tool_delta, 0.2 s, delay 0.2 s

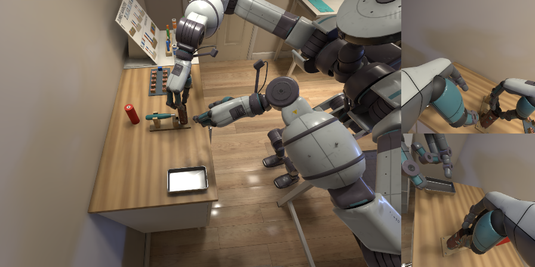R -86 540 527, 0 100 0, -54 -1 -84, 14, tips 22 41 152, 34 75 154, 8 77 154. L 7 478 418, -53 64 55, 72 0 70, 36, tips 22 -20 154, 21 -97 155, 8 -55 93. Base. Camera 1556, -1 82 57, 100 2 0

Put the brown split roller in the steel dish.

R499500498500501500486t501524491i498490496m500487495 L500500501500500500501t500500500i500500500m500500499 B500500500
